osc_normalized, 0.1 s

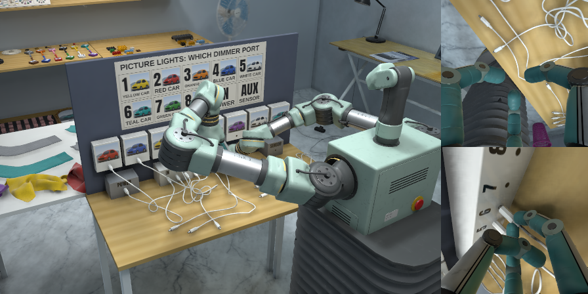R 628 149 37, 62 16 -77, -78 20 -59, 15, tips 0 29 102, 11 1 147, -7 1 147. L 420 325 209, 0 1 -100, 100 -9 0, 28, tips 0 22 133, 19 -11 132, -19 -11 132. Base. Camera -649 927 924, 76 -46 -47, -51 -86 0

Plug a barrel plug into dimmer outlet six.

[0.005, -0.002, 0.001, 0.000, 0.000, 0.000, 0.99, 0.000, 0.000, 0.000, 0.000, 0.000, 0.000, 0.000, 0.000, 0.000, 0.000, 0.000, 0.000, 0.000, 0.000, 0.000, 0.60, 0.000, 0.000, 0.000, 0.000, 0.000, 0.000, 0.000, 0.000, 0.000, 0.000, 0.000, 0.000]
